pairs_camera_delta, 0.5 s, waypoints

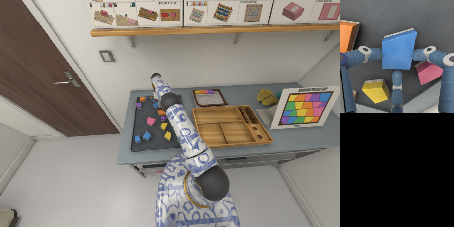R -95 -81 967, 0 61 79, -15 -78 60, 46, tips 0 -34 138, 27 18 139, -23 13 137. Base. Camera 744, 0 -61 -79

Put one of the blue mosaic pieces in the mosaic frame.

position x=+0 y=-11 z=-14 grip=-18 thumb thumb_x=+0 thumb_y=+9 thumb_z=-7 index index_x=-7 index_y=-9 index_z=-10 middle middle_x=+3 middle_y=-2 middle_z=-7 | base forward=+0 left=+0 turn_left=+0.0
